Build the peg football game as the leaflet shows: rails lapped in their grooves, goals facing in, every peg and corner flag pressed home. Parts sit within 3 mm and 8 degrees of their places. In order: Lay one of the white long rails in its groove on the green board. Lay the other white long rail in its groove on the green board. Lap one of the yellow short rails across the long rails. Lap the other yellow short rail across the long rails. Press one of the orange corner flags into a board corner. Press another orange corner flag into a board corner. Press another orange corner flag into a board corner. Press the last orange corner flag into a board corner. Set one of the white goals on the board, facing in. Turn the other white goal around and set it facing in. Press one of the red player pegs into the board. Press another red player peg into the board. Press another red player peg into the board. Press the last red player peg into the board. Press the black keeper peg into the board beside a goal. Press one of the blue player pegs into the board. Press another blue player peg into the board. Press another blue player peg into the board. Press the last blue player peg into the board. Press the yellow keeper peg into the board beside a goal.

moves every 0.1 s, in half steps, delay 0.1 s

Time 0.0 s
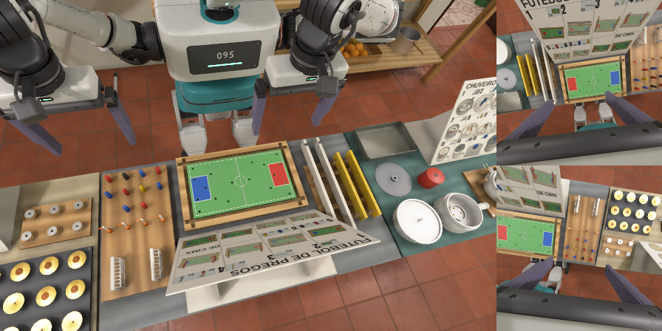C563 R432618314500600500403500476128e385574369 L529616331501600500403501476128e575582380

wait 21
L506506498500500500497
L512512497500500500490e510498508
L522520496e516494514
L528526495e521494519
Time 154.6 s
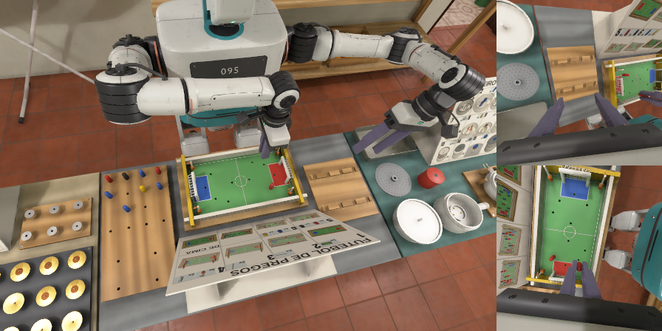C563 R525670344499600500476500597012e454592325 L598657344468594492409467477076e626624418

R504552499
R499538498
R500524500
R500510500
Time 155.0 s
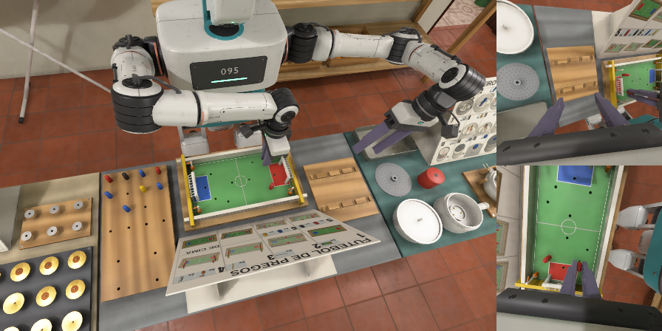C563 R527682344500600500475500597012e457597324 L598657344468594491409467477076e626624418

hold
hold
hold
R498500501
R496502501
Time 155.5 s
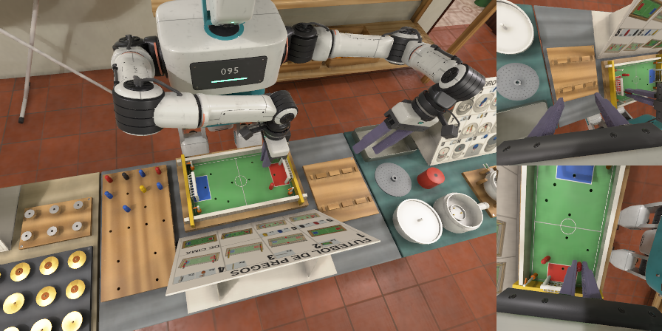C563 R527683344500600500475500597012e457598324 L598657344468594492409467477076e626624418

R498504499
R499504498
R500504500
R501504502
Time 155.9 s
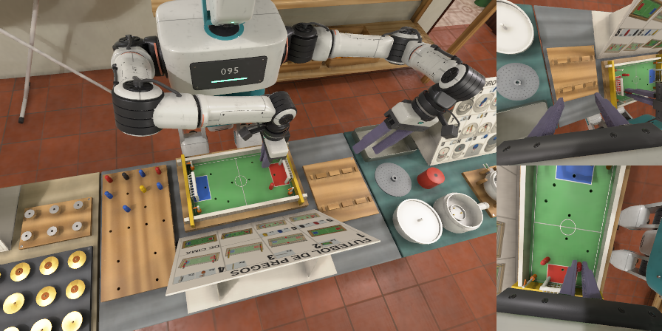C563 R526684344500600500476500597012e457598324 L598657344468594492409467477076e626624418

R500504500
R500504500
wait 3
R500506500
R500510500
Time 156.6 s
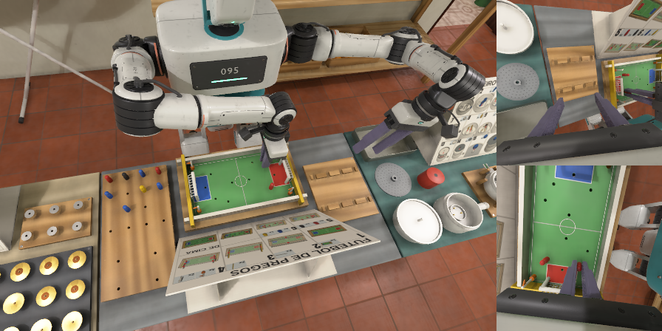C563 R526684345500600500475500597012e457598323 L598657344468594491409467477076e626624418

R500510500
R500510500
R500510500
R500512500
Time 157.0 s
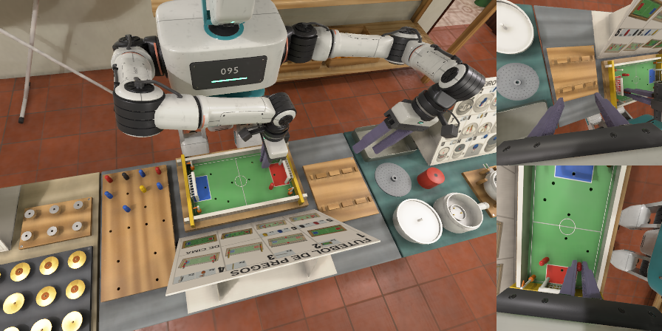C563 R526685345500600500475500597012e457599323 L598657344468594491409467477076e626624418

hold
hold
R500510500
R500510500
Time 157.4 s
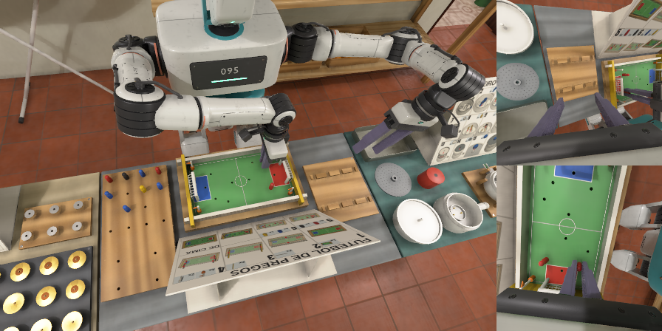C563 R526685345500600500475500597012e457599323 L598657344468594491409467477076e626624418

hold
hold
R500500500500500500514
R500502500500500500508
hold
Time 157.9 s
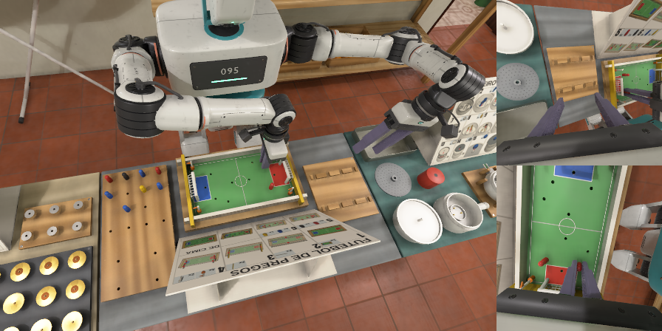C563 R526686345500600500475500597014e457599323 L598657344468594492409467477076e626624418

hold
hold
hold
hold
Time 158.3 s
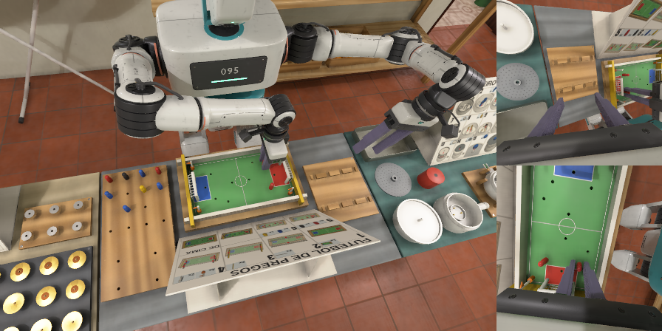C563 R526686345500600500475500597020e457599323 L598657344468594491409467477076e626624418

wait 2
R500490500
R500478500
R500460500
R498448499
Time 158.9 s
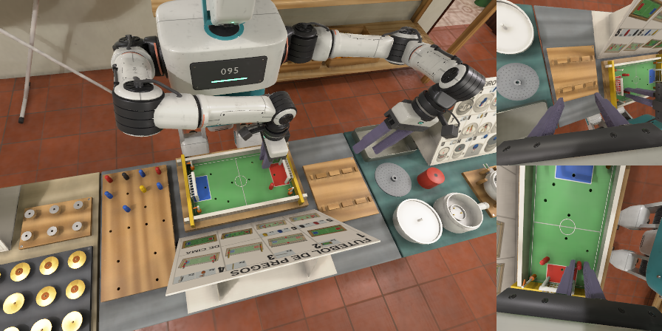C563 R526683345500600500475500597020e457598324 L598657344468594492409467477076e626624418

R480442495
R461446492
R431468487
R407490483
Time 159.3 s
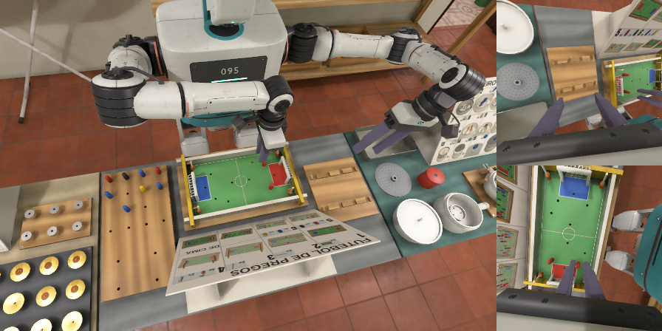C563 R520671343500600500475501597020e451593324 L598657344468594491409467477076e626624418

R400500482
R400502482501500502505e401498494
R400502482
R398502483
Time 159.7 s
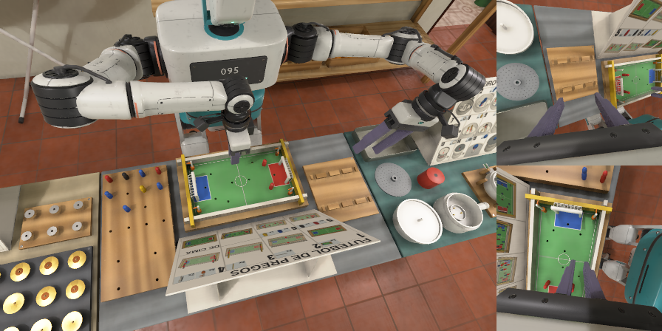C563 R498671340500600500475501597020e429592322 L598657344468594491409467477076e626624418

R400502482
R400500482
R400500480e395522531
R400500480
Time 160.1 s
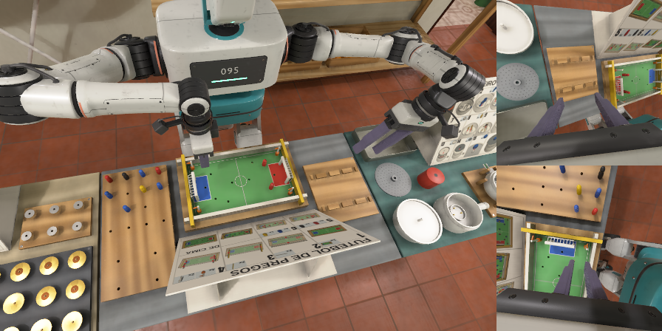C563 R477671336501600500475501597025e406596325 L598657344468594491409467477076e626624419

R400500482
R400500480501502502503
R400500480
R400500480e416544567
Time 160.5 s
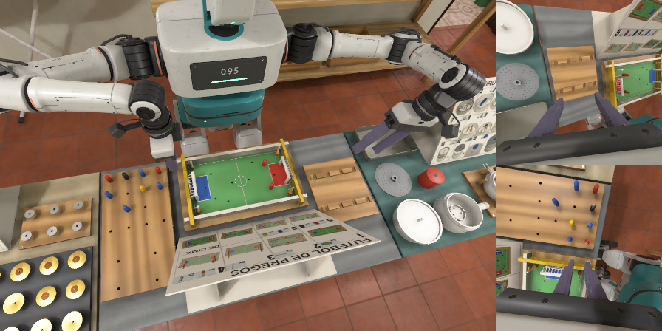C563 R455671332501600500476500597025e382604335 L598657344468594491409467477076e626624418

R398500483
R398500481501500502497
R398500481
R398500481
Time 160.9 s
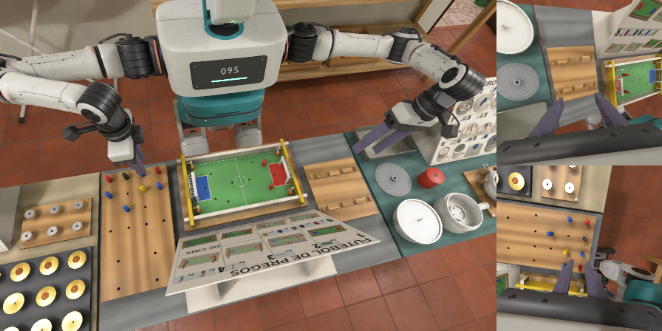C563 R433670329501600500476500597028e365616352 L598657344468594492409467477076e626624419

R398500481501500504507
R402506482
R430530485
R458556490
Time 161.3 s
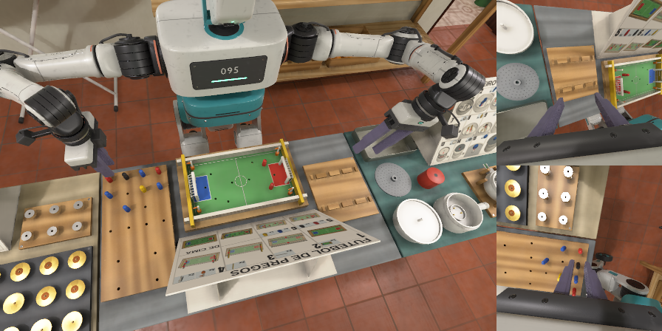C563 R412672326501600501476500597025e357628368 L598657344468594491409467477076e626624419

R480564495e494524524
R493556498499500502500
R500540500
R502524499
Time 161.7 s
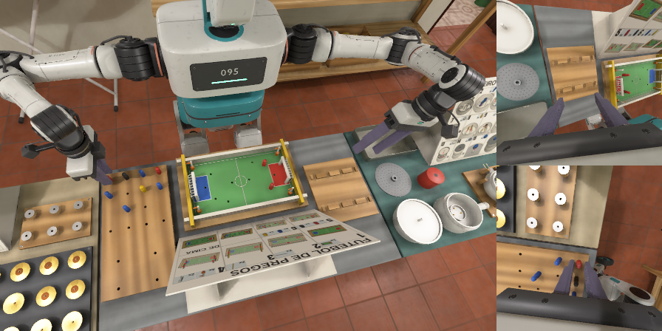C563 R409684325500600501476499597025e355633374 L598657344468594491409467477076e626625418

R499512498
hold
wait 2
R500500500500500500475
hold
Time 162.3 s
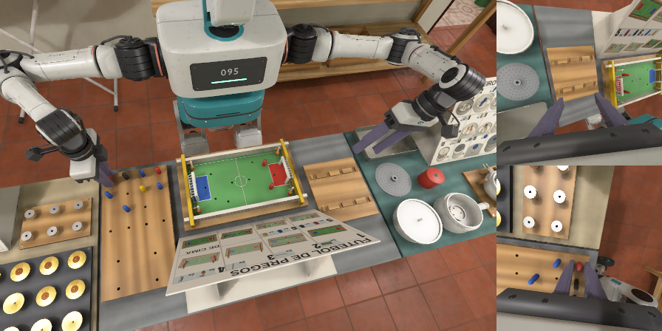C563 R409687325499600500476500597025e355633375 L598657344468594491409467477076e626625418

hold
hold
hold
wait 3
R500490500
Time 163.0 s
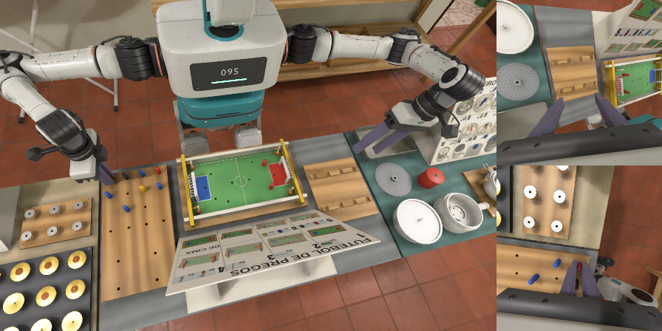C563 R409687325499600500476500597012e355633375 L598657344468594492409467477076e626625418

R500478500
R500460500
R502446499
R506430498
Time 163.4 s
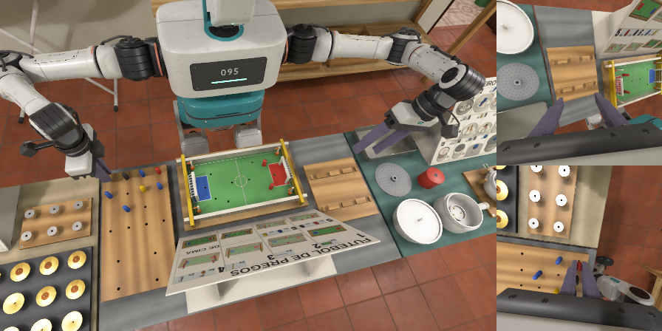C563 R409680325500600500476500597012e355632374 L598657344468594492409467477076e626625418

R515422500
R549444504
R583474508e525446438
R600494509
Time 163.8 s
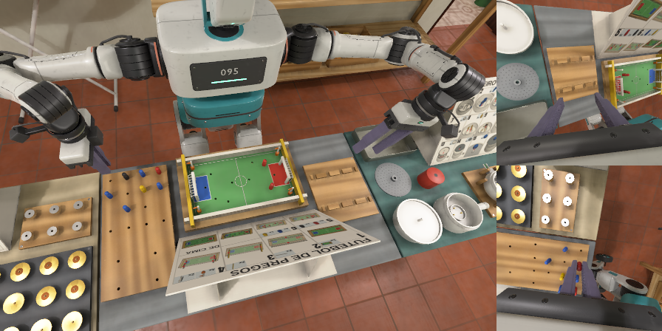C563 R416667325499600500476500597012e357627366 L598657344468594491409467477076e626625418

R603498508
R603502508e552444429
R603502506
R602500505
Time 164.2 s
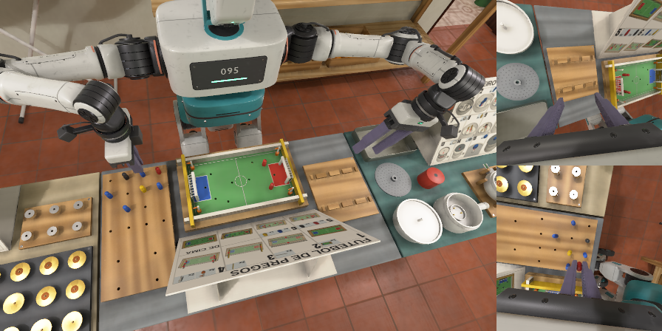C563 R438666327498600500476499597012e367613349 L598657344468594492409467477076e626624418

R603500506e576448435
R605502506
R605502508
R605502508e596466455
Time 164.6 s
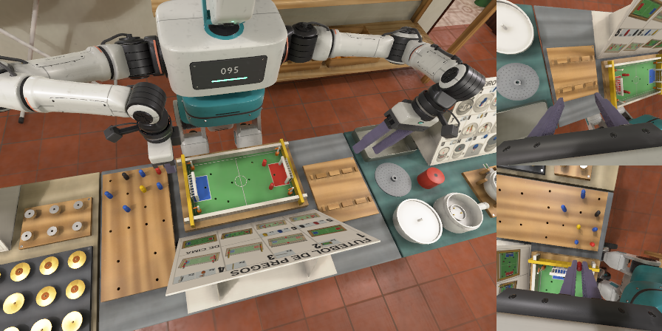C563 R460666328498600500476499597012e384602334 L598657344468594492409467477076e626624418

R605502506
R603502506
R603500506
R605502506e601482482
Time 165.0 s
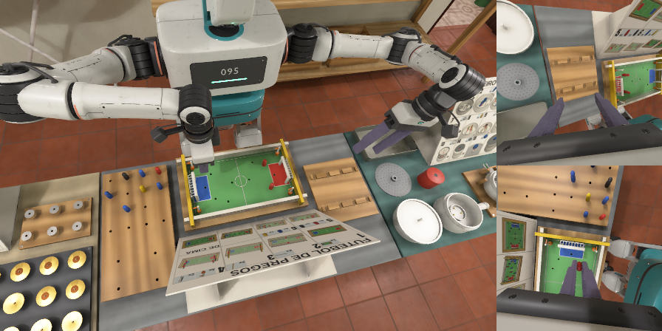C563 R483666329498600500476499597012e406595325 L598657344468594491409467477076e626625418

R605502508
R605502506
R599506506
R578530505
